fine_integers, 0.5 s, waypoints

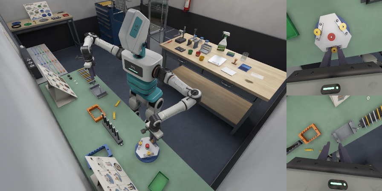R 355 -295 1111, 0 0 -100, -77 -64 0, 37. L 414 436 930, 0 0 -100, -21 -98 0, 24. Base. Camera 863 730 1935, -53 -46 -71, -65 76 0
35503,-29487,111057,-28390,13377,-2,3681,41378,43617,93008,31216,-3279,76,2367,0,0,0

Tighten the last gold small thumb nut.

35489,-29460,111065,-28395,13373,-10,3681,41374,43610,93008,31246,3085,82,3867,-10,0,-1
